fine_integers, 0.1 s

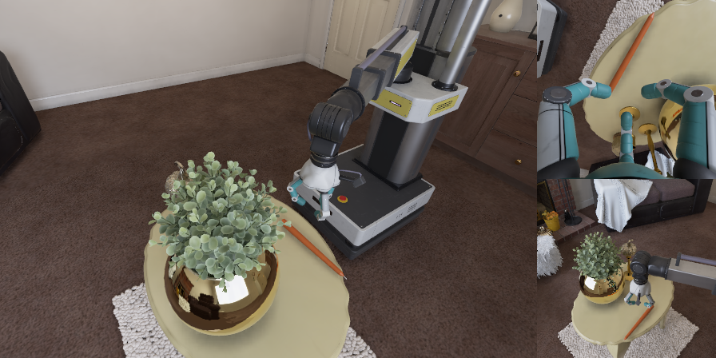R 685 300 665, 0 0 -100, 99 11 0, 46, tips 0 -31 133, 27 15 133, -27 15 133. Camera 1105 666 1198, -46 -62 -64, -83 56 5
68546,30047,66491,-20953,-23380,-10,4554,0,-3111,13297,2664,1499,13250,-2652,1532,13271

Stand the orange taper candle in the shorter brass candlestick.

68547,30054,63706,-20953,-23379,-10,4609,0,-3120,13291,2735,1506,13228,-2674,1556,13283
